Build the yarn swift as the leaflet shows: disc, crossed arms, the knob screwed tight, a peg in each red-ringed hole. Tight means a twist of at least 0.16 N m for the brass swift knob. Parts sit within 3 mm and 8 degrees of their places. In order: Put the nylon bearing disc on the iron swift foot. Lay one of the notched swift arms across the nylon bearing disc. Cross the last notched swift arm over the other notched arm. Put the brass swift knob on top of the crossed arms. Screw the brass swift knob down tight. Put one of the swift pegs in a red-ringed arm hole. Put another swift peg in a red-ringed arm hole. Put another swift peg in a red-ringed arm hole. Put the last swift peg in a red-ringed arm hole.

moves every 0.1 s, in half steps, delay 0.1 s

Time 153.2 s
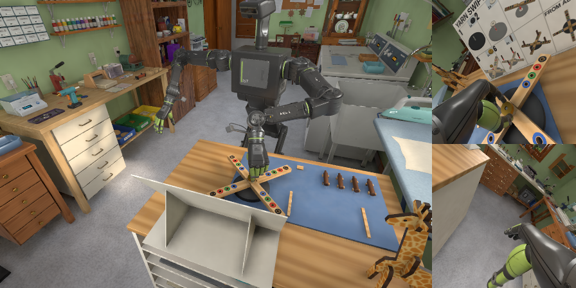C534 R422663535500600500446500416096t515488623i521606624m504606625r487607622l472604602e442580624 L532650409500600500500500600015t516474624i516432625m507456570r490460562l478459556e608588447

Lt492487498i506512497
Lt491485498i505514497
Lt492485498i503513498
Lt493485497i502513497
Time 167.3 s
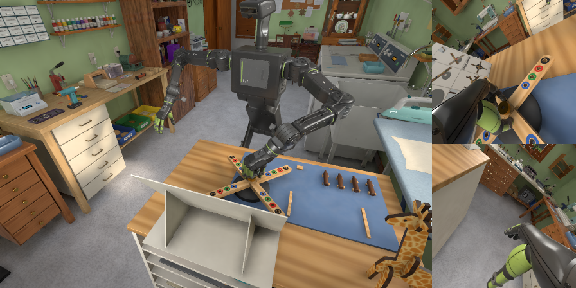C534 R422663535500600500446500416096t515488623i521606624m504606625r487607622l472604602e442580624 L533650411501600501599499514024t515480624i515426625m506457574r490460566l479460559e621593450

L502498502500450500500
L504498500500452500500
L504498500500454500500
L502498500500452500500
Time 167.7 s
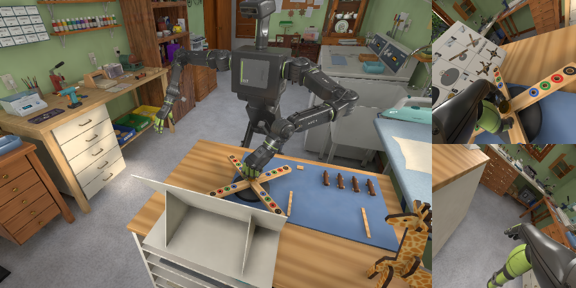C534 R422663535500600500446500416096t515488623i521606624m504606625r487607622l472604602e442580624 L533650411500600501587499549024t515480624i515425625m506457574r490460566l479460559e624591450

L502498500500448500500
L502498500500446500500i499502500
L502498500500444500500
L502500502500446500500i500503500
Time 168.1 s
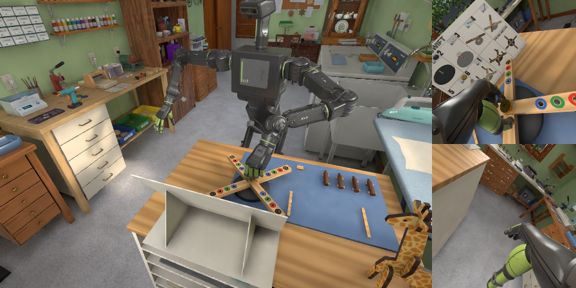C534 R422663535500600500446500416096t515488623i521606624m504606625r487607622l472604602e442580624 L533650410500600501564499577024t515480624i515425625m506457574r490460566l479460559e623592450

L502498502500446500500
L502498502500446500500
L500498502500446500500i500503500
L500498502500446500500
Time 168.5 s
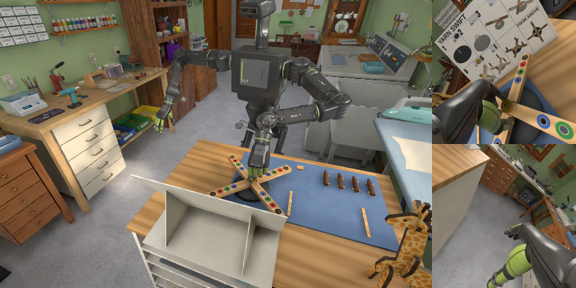C534 R422663535500600500447500416096t515488623i521606624m504606625r487607622l472604602e442580624 L533650410499600501528499596024t515480624i515426625m506457574r490460566l479460559e617594449

L502498502500458498500
L502498502500480498500
L504498502500494500500
L504498502
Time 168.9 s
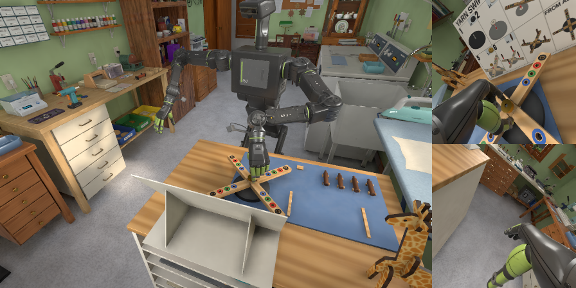C534 R422663535500600500446500416096t515488623i521606624m504606625r487607622l472604602e442580624 L533650411499600501500499600024t515480624i515427626m506457574r490460566l479460559e610596448

hold
L504500500
hold
hold
Li500501500
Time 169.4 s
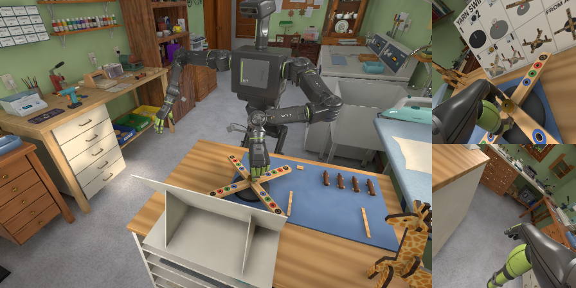C534 R422663535500600500446500416096t515488623i521606624m504606625r487607622l472604602e442580624 L533650410499600501499499600024t515480624i515427626m506457574r490460566l479460559e610596448

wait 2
L500496502t500495500
hold
L502498500t500495500
Lt500496500
Lt500496500
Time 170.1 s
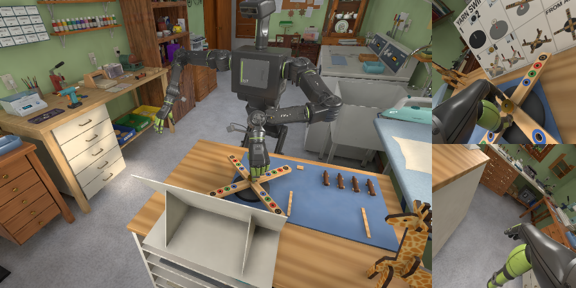C534 R422663535500600500446500416096t515488623i521606624m504606625r487607622l472604602e442580624 L533650410499600501499499600018t515475624i515426626m506457574r490460566l479460559e610596448

Lt500496500
Lt500496500
Lt500496500
Lt500500499i500503500
Lt500496499i501508499m500500499r500500499
Lt501491497i502512497m500500497r500500497l500500497
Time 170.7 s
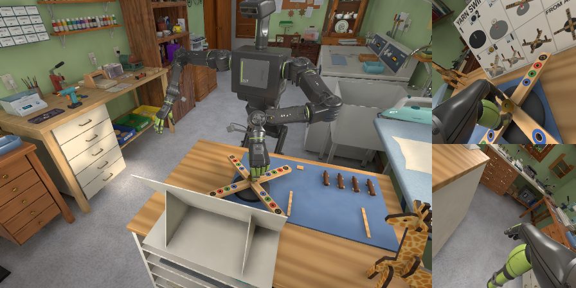C534 R422663535500600500446500416096t515488623i521606624m504606625r487607622l472604602e442580624 L533650410499600501499499600014t515470625i515427626m506457574r490460566l479460559e610596448

Lt501488497i502514497m500500497
Lm500500497r500500497
Lm500500497r500500497l501499498
Lm500500497r500500497l501499498
Lm500500497r500500497l500499498
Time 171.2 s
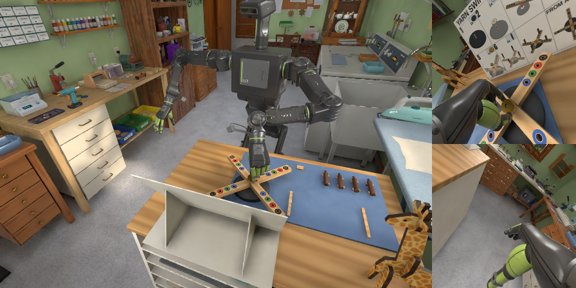C534 R422663535500600500447500416096t515488623i521606624m504606625r487607622l472604602e442580624 L533650410499600501499499600012t515470624i515429625m507457570r490460562l479460556e610596448

hold
Lm500500497r500499497l500500498
hold
Lm500500497l500499498
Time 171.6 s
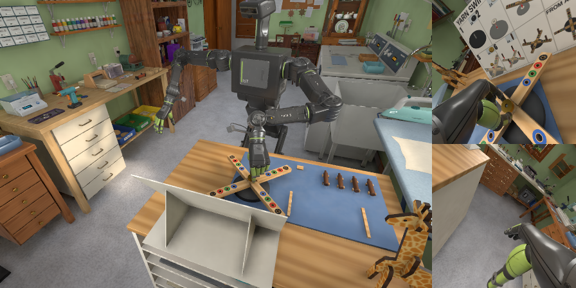C534 R422663535500600500447500416096t515488623i521606624m504606625r487607622l472604602e442580624 L533650410499600501499499600012t515470624i515429625m507457566r490459558l479459553e610596448

Lm500499498r499499499
hold
hold
L502498502500506500500m500499499r500499499
L502498502500518500500
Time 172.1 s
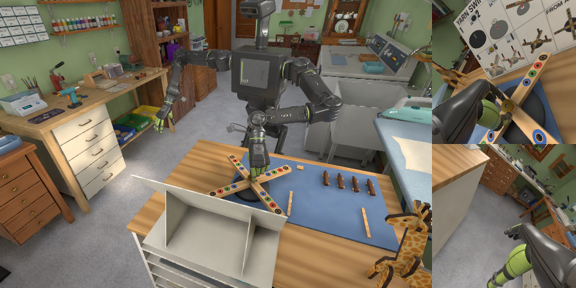C534 R422663535500600500446500416096t515488623i521606624m504606625r487607622l472604602e442580624 L533650410499600501499499600013t515470624i515429625m507456563r490458557l478458551e610596448

L502498502500526500500
L502498502500522500500
hold
hold
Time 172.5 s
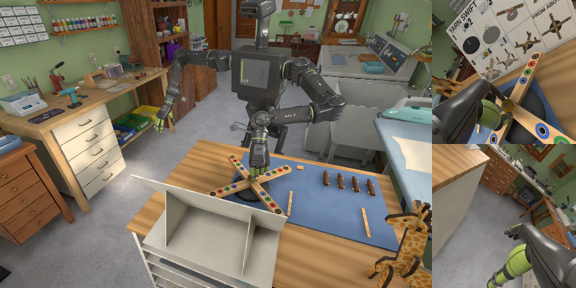C534 R422663535500600500447500416096t515488623i521606624m504606625r487607622l472604602e442580624 L533650410500600501514499599013t517469624i515429625m507455562r490458556l478458551e613595449

Lt499492498i502510498e502516504
Lt500497499i501503499
Lt500501500i500499500
Lt500503500i500497500
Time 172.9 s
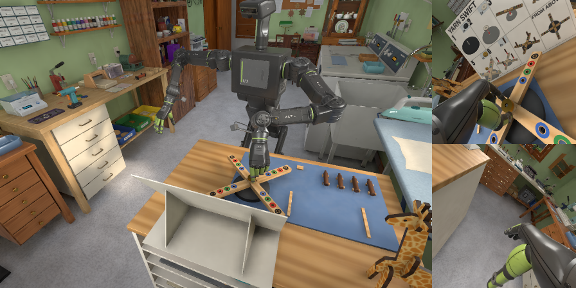C534 R422663535500600500447500416096t515488623i521606624m504606625r487607622l472604602e442580624 L533650410500600501514499599013t517470624i515428625m507455562r490458556l478458551e613597449

Lt500505500i500496500
L502498500
Lt500506500i500499500m500501502r500501501l500501501
Lt499505500i500503500m500501506r500503503l500500503
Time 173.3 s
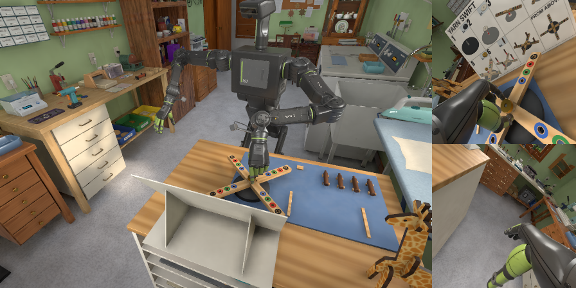C534 R422663535500600500446500416096t515488623i521606624m504606625r487607622l472604602e442580624 L533650411500600501515499599020t517474624i515424625m507455562r490458556l478458551e613597449

Lt499504500r500501506l500502505
Lm500500506r500501505l500501503
Lm500500505
Lt499501500r500500502l501500502
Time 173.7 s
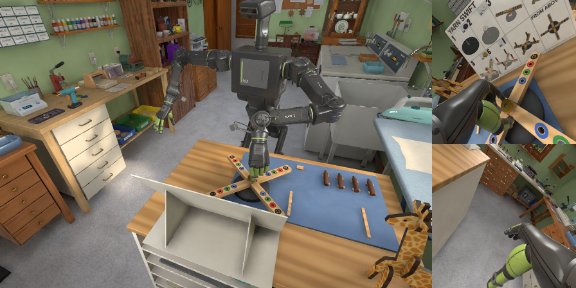C534 R422663535500600500446500416096t515488623i521606624m504606625r487607622l472604602e442580624 L533650410500600501514499599023t516479624i515426625m507456570r490460562l478460556e613597449

Lm500500502r500500502
hold
L502498498r500500501l500500501
L500500494l500501501
L498500494m500500501r500500501
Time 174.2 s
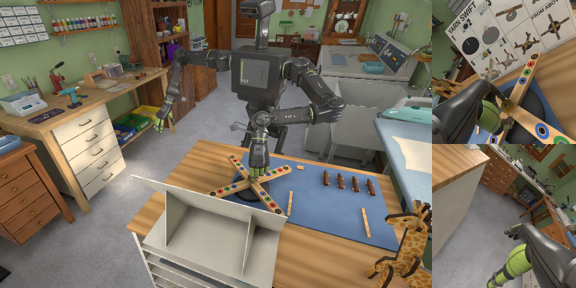C534 R422663535500600500446500416096t515488623i521606624m504606625r487607622l472604602e442580624 L533650410500600501514499599024t515480624i515426625m507456573r490460564l479460558e613597449

L498500496l500500501
L500498498r500500501l500500501
Lm500500501
hold
hold
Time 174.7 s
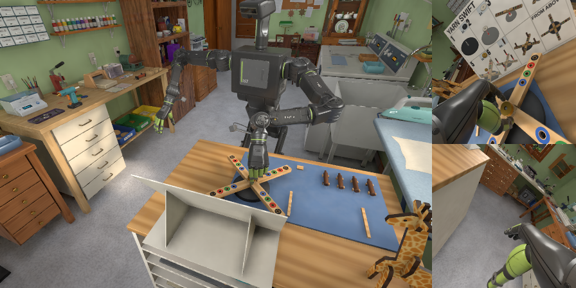C534 R422663535500600500446500416096t515488623i521606624m504606625r487607622l472604602e442580624 L532650409500600501514499599024t515480624i515426625m507456573r490460565l478461559e612597449

Lt500496500i500505500
hold
Lt500496500i500505500
Lt500497500i500505500
Lt500501500i500505500
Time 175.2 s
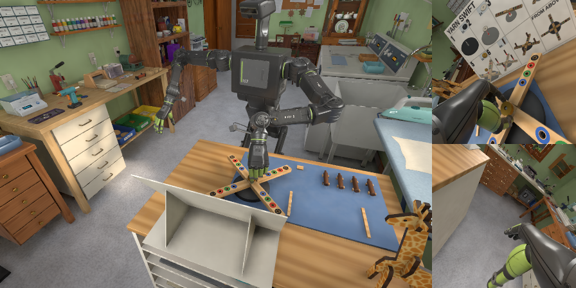C534 R422663535500600500446500416096t515488623i521606624m504606625r487607622l472604602e442580624 L532650409500600501514499599018t515477624i515431625m507456574r490460566l478461559e612597449

Lt500499500i500502500
Lt500495499i501505498m500500499r500499499l501500499
Lt501490498i502508497m500500497r500500497l501500497
Li501508498
Lm500500497r500500497l501500497
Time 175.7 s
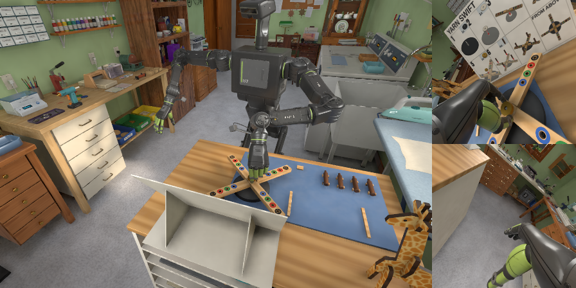C534 R422663535500600500447500416096t515488623i521606624m504606625r487607622l472604602e442580624 L532650409500600501514499599016t515475624i515433625m507456572r490460564l479461557e612597449

Lm500500497r500500497
Lm500500497r500500497l500500498
Lm500500497r500500497l500500498
hold
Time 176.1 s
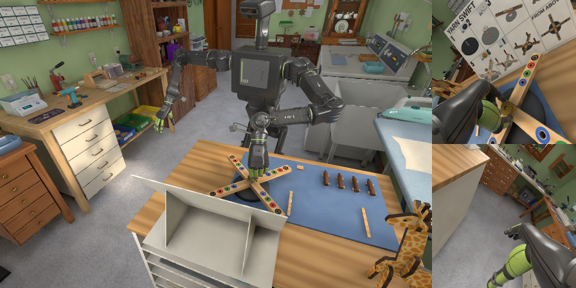C534 R422663535500600500446500416096t515488623i521606624m504606625r487607622l472604602e442580624 L532650409500600501514499599016t515475624i515433625m507456568r490460560l479461554e612597449

Lm500500497r500499498l500499498
hold
Lm500500497r500499498
hold
Lm500499498r499499499l500499499
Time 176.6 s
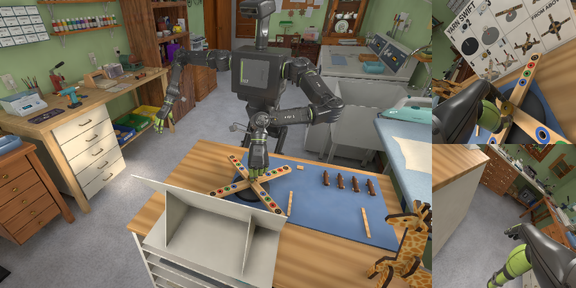C534 R422663535500600500446500416096t515488623i521606624m504606625r487607622l472604602e442580624 L532650409500600501514499599016t515475624i515433625m507456564r490459557l479460552e612597449

hold
hold
Lr500498499
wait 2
Lt500496499i500504499m500500501r500501501l500500501
Lt500504500i500496500m500500502r500502502l500501502
Lt500505500i500495500m500500503r500501503
Ll501500502
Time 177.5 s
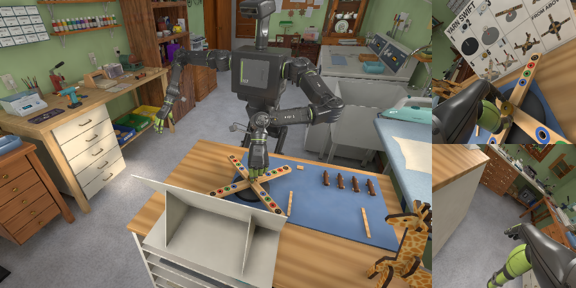C534 R422663535500600500446500416096t515488623i521606624m504606625r487607622l472604602e442580624 L532650409500600501514499599019t515477624i515431625m507455564r490459558l478459553e612597449

Lm500500502r500500502l501500502
Lm500500502
Lt500499500i500502500r500501502
Lt500495499i500505499m500500502l500500501
Lt501489499i501510499
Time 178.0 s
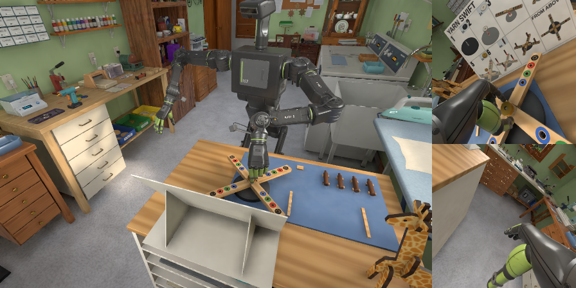C534 R422663535500600500446500416096t515488623i521606624m504606625r487607622l472604602e442580624 L532650409500600501514499599022t515479624i515429625m507455567r490459561l479460555e612597449

Lt501487498i502512498
Lt498489498i502511498r500500501
Lt497490498i503511498l500500501
Lt496489498i504511497
Lt495488498i505511497m500500501
Lt493487498i505512497
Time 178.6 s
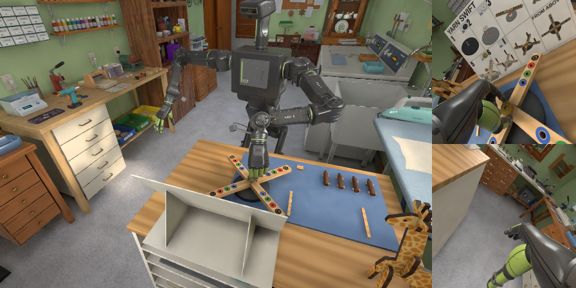C534 R422663535500600500446500416096t515488623i521606624m504606625r487607622l472604602e442580624 L532650409500600501514499599016t515475624i517433625m507455568r490459562l478460556e612597449

Lt494486498i505513497
Lt495486498i503513497
Lt496485498i502513497
Li500513497
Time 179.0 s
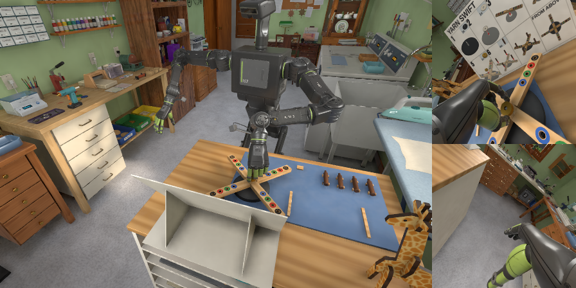C534 R422663535500600500446500416096t515488623i521606624m504606625r487607622l472604602e442580624 L532650409500600501514499599012t507473625i526436625m507455569r490459562l478460556e612597449

Lt493496499i504503500
Lt492499499i505499500
Lt493500499i504497500
Lt500504500i499495500
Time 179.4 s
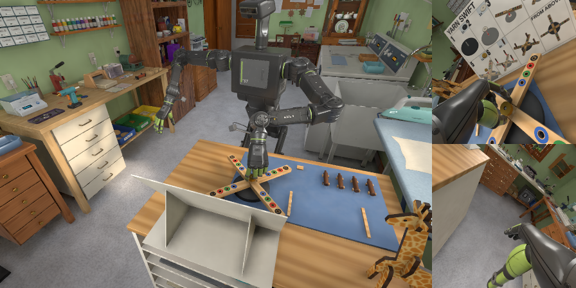C534 R422663535500600500446500416096t515488623i521606624m504606625r487607622l472604602e442580624 L532650409500600501514499599008t499470624i532439625m507455569r490459562l478460556e612597449

Lt509508500i491492500
Lt516509500i485492500
Lt516506500i485495500
Lt510500499i491501499
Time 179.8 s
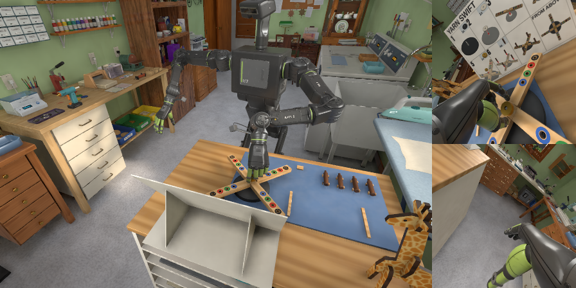C534 R422663535500600500447500415096t515488623i521606624m504606625r487607622l472604602e442580624 L532650409500600501514499599019t506477624i524430625m507455569r490459562l478460556e612597449

Lt504493499i497508499
Lt501488498i500512498
Lt498489498i501512498
Li502511498
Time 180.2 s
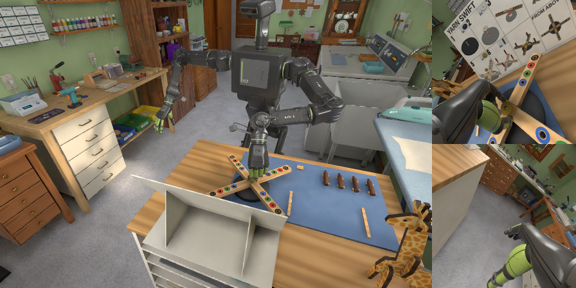C534 R422663535500600500446500416096t515488623i521606624m504606625r487607622l472604602e442580624 L532650409500600501514499599016t515475624i515433625m507455569r490459562l478460556e612597449

Lt497489498i504510498
Lt496489498i505511497
Lt495488498i506512497
Lt494486498i505513497
Lt495486498i504513497
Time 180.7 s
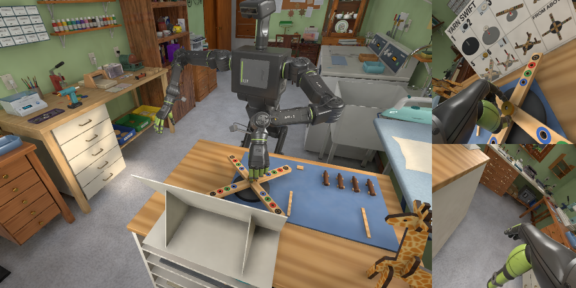C534 R422663535500600500447500416096t515488623i521606624m504606625r487607622l472604602e442580624 L533650409500600501514499599015t511474624i520434625m507455569r490459562l478460556e612597449

Lt496485498i503513497
Lt497485498i501514497
Lt499488499i499511498
Lt498493499i500505499
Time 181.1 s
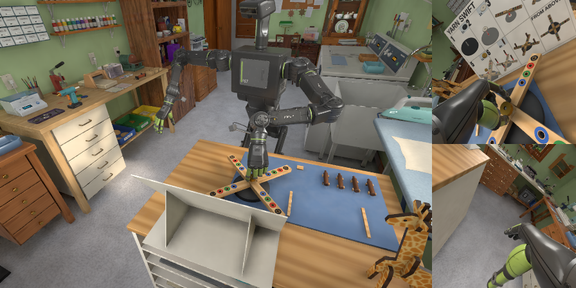C534 R422663535500600499446500416096t515488623i521606624m504606625r487607622l472604602e442580624 L532650410500600501514499599009t504471625i529439625m507455569r490459562l478460556e612597449

Lt493498499i503499499
Lt492500499i505497500
Lt497503499i501495500
Lt506507499i493492500
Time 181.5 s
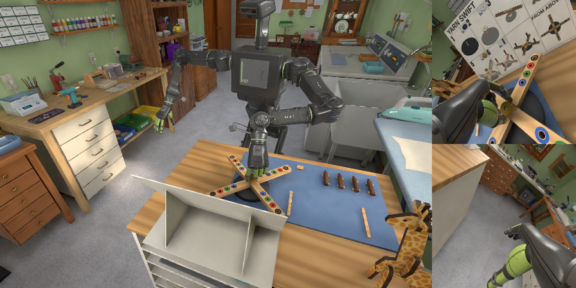C534 R422663535500600500446500416096t515488623i521606624m504606625r487607622l472604602e442580624 L532650409500600501514499599008t498470624i533439625m507455569r490459562l478460556e612597449

Lt514509500i486492500
Lt516507500i484494500
Lt498499500i502501500
Lt500499500i501500500m500501503r500500502l500500501
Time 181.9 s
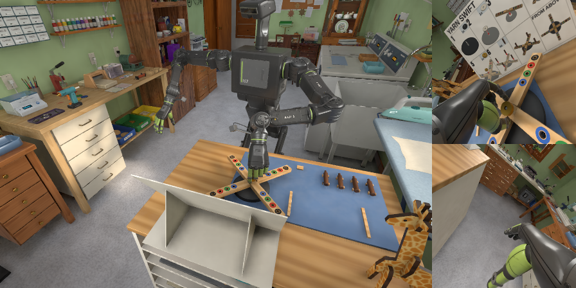C534 R422663535500600499447500415096t515488623i521606624m504606625r487607622l472604602e442580624 L532650409500600501514499599022t510479624i520429625m507455569r490459562l478460556e612597449

Lt504500500i496498500m499501505r500501503l500500502
Lt508502500r500500502
Lt505503500i495496500r500500502
L502500500l501501502
